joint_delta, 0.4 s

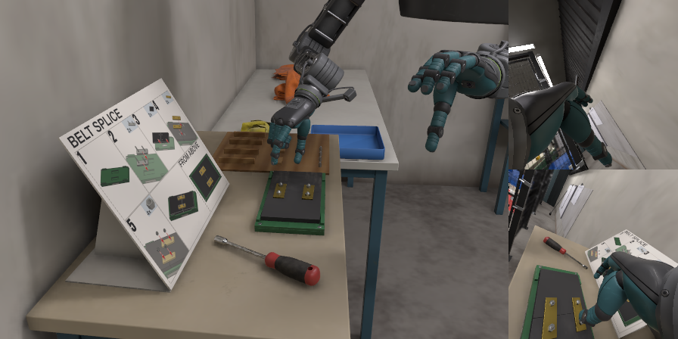R joints 18 33 -55 114 -6 -58 52, 485 -57 102, 27 6 -96, 92 27 28, 47, tips 15 5 124, 15 90 124, 6 44 74, -10 41 66. L joints -10 45 -14 130 -44 -52 78, 539 325 299, 79 22 -57, -55 -15 -82, 96, tips 15 12 123, 21 -106 124, 4 -106 125, -13 -107 122. Torso joints 551. Base. Camera 1045 698 479, -49 -78 -39, -84 54 -2

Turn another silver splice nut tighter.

R289530588562032755755501t500500500i501500500m499500500r500500499 L500499500500499499500500t500500500i500500500m500500500 B500500500
